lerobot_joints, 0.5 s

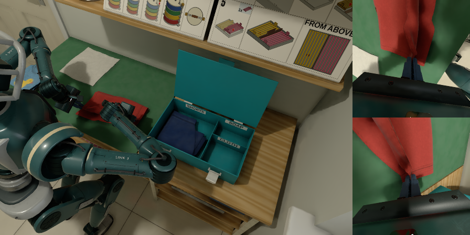R joints 72 61 -86 142 45 -81 -15, 385 -181 797, 51 7 -85, 84 13 52, 3. L joints 92 21 -99 141 68 -97 39, 289 65 811, 37 6 -93, -92 -14 -37, 3. Torso joints 257. Base. Camera -10 -695 1679, 48 33 -82, 57 -82 1
{"right_j1.pos": 72.4, "right_j2.pos": 60.5, "right_j3.pos": -86.2, "right_j4.pos": 141.7, "right_j5.pos": 45.4, "right_j6.pos": -80.9, "right_j7.pos": -15.2, "right_grip.pos": 3, "left_j1.pos": 92.0, "left_j2.pos": 20.7, "left_j3.pos": -98.6, "left_j4.pos": 141.0, "left_j5.pos": 68.2, "left_j6.pos": -97.4, "left_j7.pos": 39.0, "left_grip.pos": 2, "t1.pos": 256.6, "forward.pos": 0.0, "left.pos": 0.0, "turn_left.pos": 0.0}

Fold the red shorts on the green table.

{"right_j1.pos": 70.8, "right_j2.pos": 60.6, "right_j3.pos": -87.3, "right_j4.pos": 141.9, "right_j5.pos": 42.1, "right_j6.pos": -80.1, "right_j7.pos": -14.3, "right_grip.pos": 0, "left_j1.pos": 89.1, "left_j2.pos": 19.6, "left_j3.pos": -102.6, "left_j4.pos": 141.1, "left_j5.pos": 63.2, "left_j6.pos": -96.9, "left_j7.pos": 41.1, "left_grip.pos": 0, "t1.pos": 256.7, "forward.pos": 0.1, "left.pos": 0.0, "turn_left.pos": 0.0}
